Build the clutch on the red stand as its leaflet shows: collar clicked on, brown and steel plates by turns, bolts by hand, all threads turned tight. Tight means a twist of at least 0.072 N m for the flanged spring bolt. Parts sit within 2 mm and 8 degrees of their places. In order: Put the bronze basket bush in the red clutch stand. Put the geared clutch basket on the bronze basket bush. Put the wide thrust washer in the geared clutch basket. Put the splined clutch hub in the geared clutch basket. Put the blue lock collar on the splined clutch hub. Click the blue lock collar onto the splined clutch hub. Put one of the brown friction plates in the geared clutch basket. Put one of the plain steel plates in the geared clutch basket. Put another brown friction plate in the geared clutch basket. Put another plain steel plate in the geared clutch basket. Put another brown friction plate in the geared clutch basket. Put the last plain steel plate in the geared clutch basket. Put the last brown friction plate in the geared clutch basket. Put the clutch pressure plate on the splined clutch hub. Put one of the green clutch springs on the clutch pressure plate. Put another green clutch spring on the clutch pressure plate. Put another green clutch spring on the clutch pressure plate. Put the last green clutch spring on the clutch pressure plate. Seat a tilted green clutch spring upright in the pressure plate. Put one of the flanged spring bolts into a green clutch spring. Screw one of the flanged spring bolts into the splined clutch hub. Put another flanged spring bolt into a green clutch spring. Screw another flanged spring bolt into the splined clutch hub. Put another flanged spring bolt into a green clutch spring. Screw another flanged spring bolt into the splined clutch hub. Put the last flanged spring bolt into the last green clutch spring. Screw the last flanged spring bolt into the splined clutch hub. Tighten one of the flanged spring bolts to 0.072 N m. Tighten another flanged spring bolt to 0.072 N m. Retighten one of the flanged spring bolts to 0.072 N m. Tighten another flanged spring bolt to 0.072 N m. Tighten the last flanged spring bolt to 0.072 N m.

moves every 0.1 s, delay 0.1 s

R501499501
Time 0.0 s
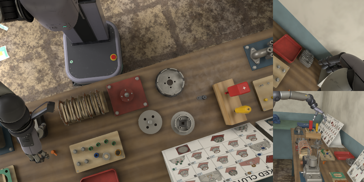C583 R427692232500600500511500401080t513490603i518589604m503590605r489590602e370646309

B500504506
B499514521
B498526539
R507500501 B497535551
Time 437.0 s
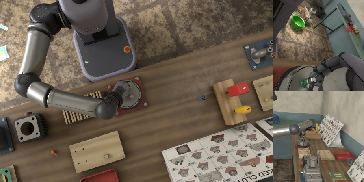C583 R482750280499600499558501582006t513529604i520547605m505549606r492534550e404711280

R500500501500570499500r500501498
R500500501500568499500e467467525
R500500501500565499500
R501500501500562498500r500501499
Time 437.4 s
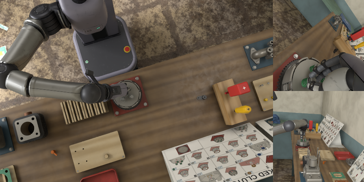C583 R482750280498600500599502513005t513530604i520546605m504549606r492535548e388703286

R501500501500560499500e515436542
R500500501500560499500
R500500501500560500500
R500500501500563500500e552452544
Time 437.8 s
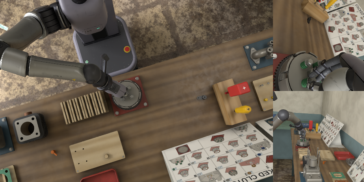C583 R482750280500600501583501444005t513530604i520546605m504549606r492536547e391683299

R500500500500566500500
R500500500499569500500
R500500500499570500500e566486530
R500500500499570501500
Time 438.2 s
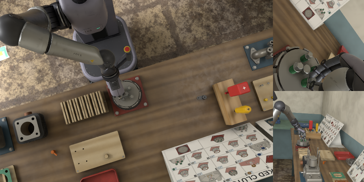C583 R482750280500600501520501402005t513530604i520546605m504549606r492536547e409669314

R500500501499570500500e560506513
R500500501500570500500e554514503
R500500501500570500500e548520494
R500500501500559501500t500507498i499497499m500495498
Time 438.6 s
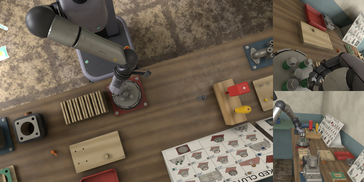C583 R482750280501600500440501420005t513530604i520546605m504549606r492536547e430669320

R500500501500539501500t500501500i500499500m500499500
R500500501500507500500t500498500i500502500m500502500e504503497
R499500501500473500500t500497500i500503500m500503500
R499500501500448500500t500496500i500504500m500505500e466484502
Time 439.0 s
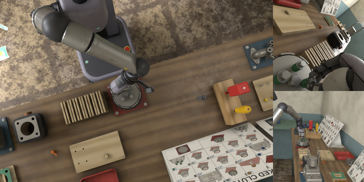C583 R482750280500600500415500448007t513528605i520547605m504549606r492536547e439674318

R500500501500434500500i500504500
R500499501500430500500t500497500i500503500m500503500e446487494
R500499501500429500500
R500499501500430500500t500500499i500502500r500499502e436501481
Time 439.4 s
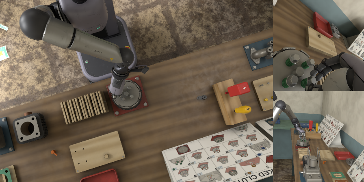C583 R482750280500600501473500404016t513525605i520552605m504554606r492536547e426669318

R501499501500430499500i500502500r500499504
R501500501500431499500t499501500m501500499r500499504
R500500501500432499500r500499505e437535462
R500500500499434500500r500499504e442549456
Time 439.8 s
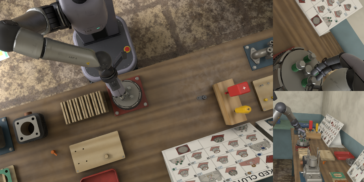C583 R482750280500600501554501416016t513525604i520553605m505554605r492535551e405671310

R500500499499437500500r500499504
R500500498499440499500
R500499499500440499500
R500499500500440500500e495556466
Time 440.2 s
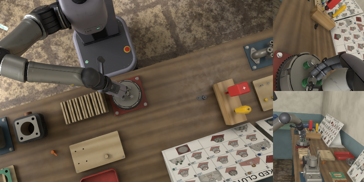C583 R482750280499600500597501475016t512525605i520554605m505554605r492534555e388688295

R500500500500437500500
R501500500500433500500
R501500501500430499500
R502499502500429499500e548525481
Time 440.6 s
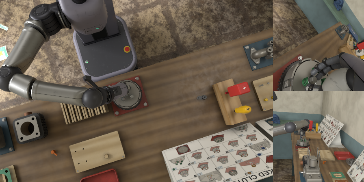C583 R481750279498600500588502548016t512525605i520554605m505554605r492534555e390705284

R502500502500429499500
R501500501500430500500t500502500i500499500m500499500
R501500501500444500500t500505500i500496500m500496500
R501499501500464500500
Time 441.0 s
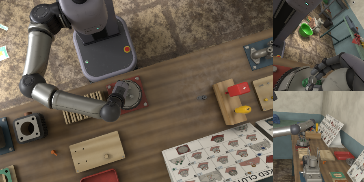C583 R482750280500600500524500597015t512526605i520553605m505554605r492534555e407712279

R500499501500482501500t500505500i500496500m500496500
Rt500499500i499496500m500496500
Ri499496500m500500501
R501500501499500500500i500495500
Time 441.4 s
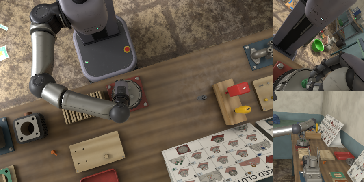C583 R482750280500600501501499600009t513528605i520548605m505550605r492534555e416713279

Rt500502499i500498500m500499499
Rt501508498i500499499m500496498
R501500501500507500500t501509498i499498499r500500498
R500500501500528500500t501509498e476500499
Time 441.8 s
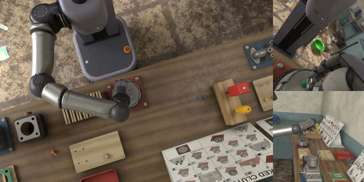C583 R482750280500600500501500600007t513528604i520547605m505550605r492534555e416713279

R500500501500549500500t501509497m499495498r500500497
R500500500500564500500t501510497i499496498
R500500500500569500500t501512496i499495498m500493498r500500498e443488511
R500500500500570500500t501512496m500493497r500500498
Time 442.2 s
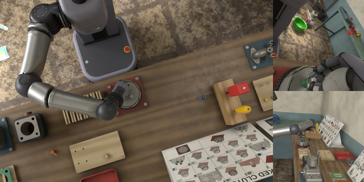C583 R482750280499600499555501584006t513530604i520547605m505550605r492534552e404711280

R500500501500570499500t501513495i499494498r500500498
R500500501500568499500t501514495i498494498m499492497r500500498e466467525
R500500501500565498500r500500498
R501500501500562498500m500492497r500501498
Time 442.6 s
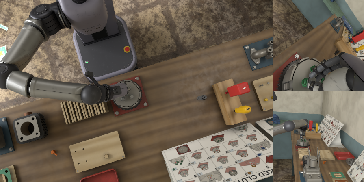C583 R482750280498600500599502517005t513530604i520547605m505550605r492534550e388703286

R501500501500560499500
R501500501501559499500
R500500501501560500500r500501499
R500500500500562500500
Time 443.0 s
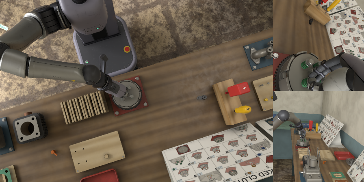C583 R482750280500600501585501448005t513530604i520547605m505550606r492535548e390684298

R500500500499566500500e560460543
R500500500499569500500e563475534
R500500500499571500500
R500500500500571500500e564496520
